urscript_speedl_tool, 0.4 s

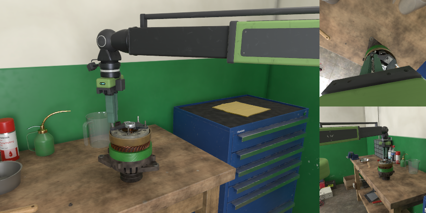R -160 265 819, 1 100 0, 26 0 96, 11. Camera 493, 0 26 97, 100 -1 0

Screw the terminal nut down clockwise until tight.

speedl(in_tool([-0.001, 0.000, -0.001, 0.00, 0.01, 0.00]), a=5)
rq_move(194)
